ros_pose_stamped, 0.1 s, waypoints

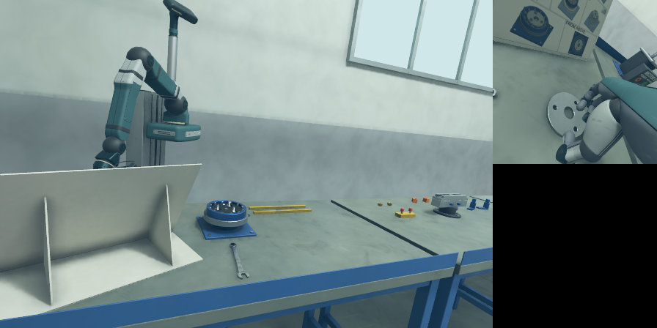R 56 -560 42, 0 0 -100, -4 -100 0, 25, tips 16 19 106, 16 75 108, 6 43 74. Base. Camera 679 -1280 404, -17 97 -18, 98 19 10
pose: {position: {x: 0.0559, y: -0.5603, z: 0.0417}, orientation: {x: -1.000, y: 0.018, z: -0.001, w: 0.001}}
gripper: {position: 0.0251}
thumb: {thumb_x: 0.0161, thumb_y: 0.0190, thumb_z: 0.1064}
index: {index_x: 0.0163, index_y: 0.0749, index_z: 0.1076}
middle: {middle_x: 0.0065, middle_y: 0.0434, middle_z: 0.0745}
base: {forward: 0.0000, left: 0.0000, turn_left: 0.000}

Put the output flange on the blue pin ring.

pose: {position: {x: 0.0606, y: -0.5636, z: 0.0317}, orientation: {x: -0.993, y: 0.101, z: -0.064, w: -0.019}}
gripper: {position: 0.0258}
thumb: {thumb_x: 0.0162, thumb_y: 0.0193, thumb_z: 0.1063}
index: {index_x: 0.0163, index_y: 0.0747, index_z: 0.1076}
middle: {middle_x: 0.0065, middle_y: 0.0434, middle_z: 0.0744}
base: {forward: -0.0002, left: 0.0000, turn_left: 0.000}
